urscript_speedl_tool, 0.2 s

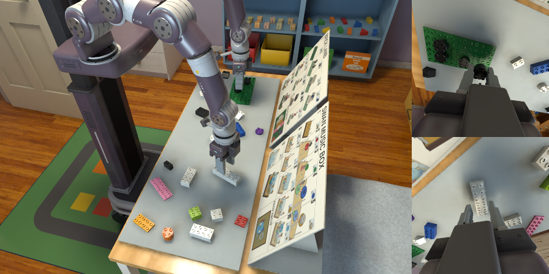R 14 805 683, 0 100 0, -62 0 -79, 39. L 89 781 1094, -1 100 0, -17 -1 -99, 30. Base. Camera 873, -4 70 71, 100 6 0

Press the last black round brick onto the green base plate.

speedl(in_tool([0.000, 0.000, -0.002, 0.00, 0.00, 0.00]), a=5) # right
rq_move(148) # right
speedl(in_tool([0.048, -0.158, 0.029, -0.02, 0.00, 0.21]), a=5) # left
rq_move(251) # left
set_base([0.000, 0.000, 0.00])
